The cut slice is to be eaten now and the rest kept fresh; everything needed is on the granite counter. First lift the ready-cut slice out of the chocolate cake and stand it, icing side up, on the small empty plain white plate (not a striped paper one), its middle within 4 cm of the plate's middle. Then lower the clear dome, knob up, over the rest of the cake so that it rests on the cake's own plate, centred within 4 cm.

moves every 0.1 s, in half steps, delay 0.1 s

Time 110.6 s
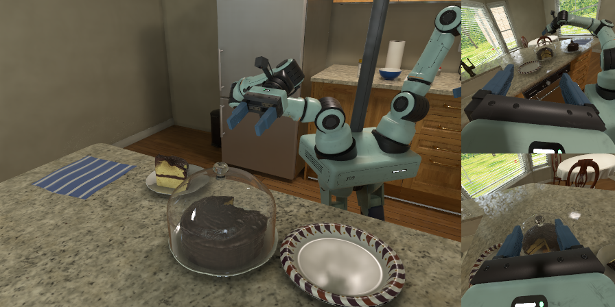C524 R508562430444536426420500560066e514572536 L676557484409507459465540584094e704516568

hold
hold
R498502498
hold
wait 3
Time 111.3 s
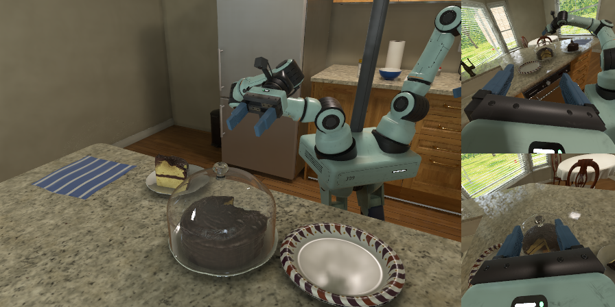C524 R508562430444536426420500560066e514572536 L676557484409507459465540584094e704516568

hold
hold
hold
hold
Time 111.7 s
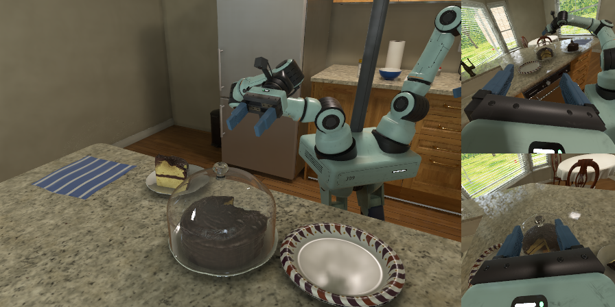C524 R508562430444536426420500560066e514572536 L676557484409507459465540584094e704516568

hold
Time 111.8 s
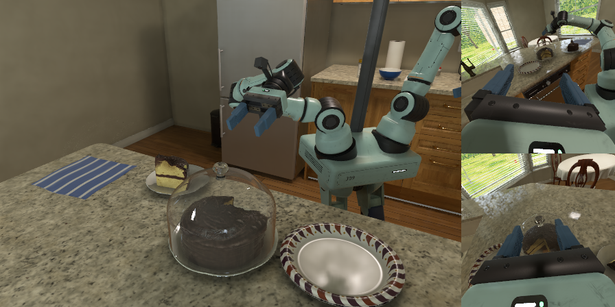C524 R508562430444536426420500560066e514572536 L676557484409507459465540584094e704516568

hold
hold
hold
hold
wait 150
done
